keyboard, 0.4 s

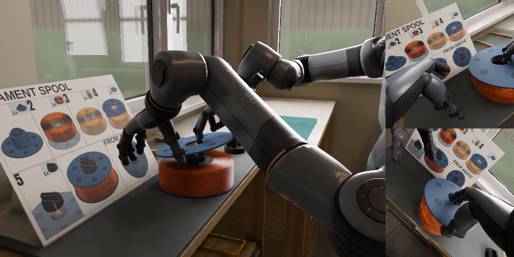R 65 243 863, 6 100 -8, -97 8 22, 58, tips 17 13 123, 27 88 124, 6 87 125, -14 43 57. L -73 229 715, 17 95 26, 84 0 -54, 96, tips 17 13 122, 29 -106 123, 6 -107 125, -18 -107 121. Camera 361, 0 23 97, 100 1 0

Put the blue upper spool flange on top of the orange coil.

R> f4 w1 l1 x15
